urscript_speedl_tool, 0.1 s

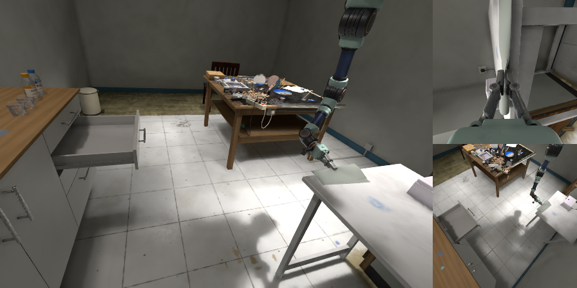R 629 533 778, 28 22 -93, -7 98 21, 2. Base. Camera 1368, 5 51 86, 99 -11 0

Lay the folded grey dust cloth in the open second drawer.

speedl(in_tool([0.000, 0.000, 0.000, 0.00, 0.00, 0.00]), a=5)
rq_move(255)
set_base([0.000, 0.000, 0.00])
